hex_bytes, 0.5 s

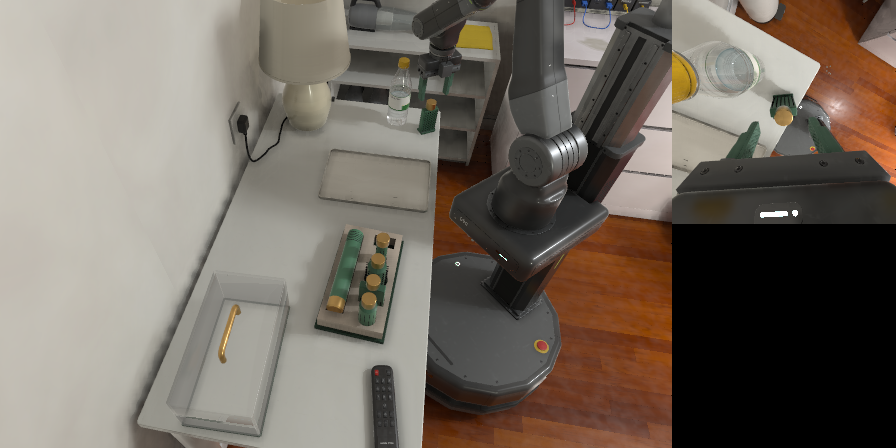R 289 804 1158, 1 100 -1, 93 -1 36, 70. Base. Camera 945, 0 77 64, 100 -1 0

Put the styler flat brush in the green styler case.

80D7F7A118127FC7F96A9800800800
